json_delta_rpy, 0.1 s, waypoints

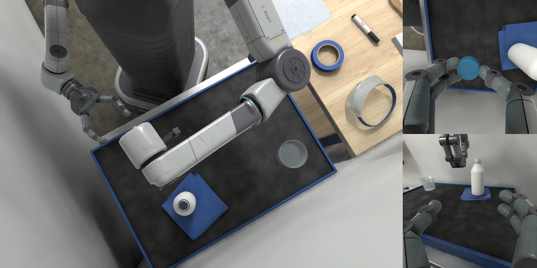R 457 87 137, 42 91 -3, 91 -42 0, 87, tips 0 -53 145, 12 52 147, -12 52 147. L 502 241 190, 0 0 -100, 67 74 0, 24, tips 0 20 144, 12 -22 146, -12 -19 146. Camera 537 373 1112, -13 -3 -99, -27 96 0

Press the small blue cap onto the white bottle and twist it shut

{"right": {"position": {"x": 0.0, "y": 0.3, "z": -1.1}, "grip": 0.70, "thumb": {"thumb_x": 0.0, "thumb_y": 0.1, "thumb_z": 0.8}, "index": {"index_x": 0.0, "index_y": 0.3, "index_z": 0.0}, "middle": {"middle_x": 0.0, "middle_y": 0.3, "middle_z": 0.0}}, "left": {"position": {"x": 15.4, "y": 14.6, "z": 33.9}, "rotation": {"roll": -0.1, "pitch": 0.1, "yaw": 13.5}, "grip": 0.07, "thumb": {"thumb_x": 0.0, "thumb_y": -15.9, "thumb_z": -6.2}, "index": {"index_x": 0.0, "index_y": 15.2, "index_z": -5.0}, "middle": {"middle_x": 0.0, "middle_y": 11.1, "middle_z": -3.4}}}
